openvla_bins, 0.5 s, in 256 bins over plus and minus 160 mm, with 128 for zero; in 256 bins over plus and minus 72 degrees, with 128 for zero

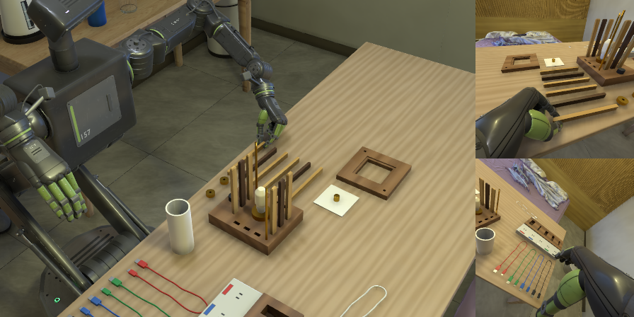R -354 78 1209, 3 77 64, 80 36 -47, 96, tips 15 -12 123, 21 106 124, 4 106 125, -13 107 122, -28 104 102. L 77 -45 1795, -33 93 14, -81 -36 47, 0, tips 15 -38 124, 16 -55 125, 7 -45 63, -10 -43 56, -22 -42 51. Base. Camera 1128, -3 -77 -64

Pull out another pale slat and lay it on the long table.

128 128 128 128 128 128 255 128 128 128 128 128 128 128 128 128 128 128 128 128 128 128 129 129 127 128 128 128 3 126 144 133 126 113 133 128 128 128 128 128 128 128 128 128 128 128 128
